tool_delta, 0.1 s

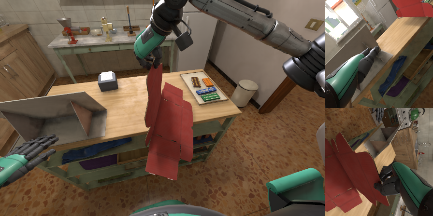R -28 213 410, 18 85 50, -96 27 -12, 0, tips 17 41 124, 19 55 125, 6 50 125, -12 45 121, -27 49 109. L -384 434 135, 4 96 28, -15 29 -95, 29, tips 55 -104 74, 27 -143 97, 4 -153 102, -17 -144 98, -40 -123 85. Base. Head -14 44. Camera 1394, 1 72 69, 100 -1 0

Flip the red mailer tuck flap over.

R492496505509506518500t499525488i500484493m499491495r500500500l500500500 L500500500500500500499t500500500i500500500m500500500r500500500l500500500 B500500500 E501500
